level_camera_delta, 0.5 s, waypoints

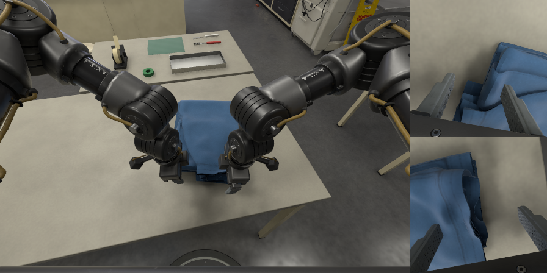R 70 528 269, -12 98 15, 4 16 -99, 100. L -79 530 282, 11 98 18, -4 -17 98, 62. Base. Head 0 52. Camera 627, 0 79 62, 100 0 0

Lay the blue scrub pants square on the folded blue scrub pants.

R511458478500500500500 L491456485500500500500 B500500500
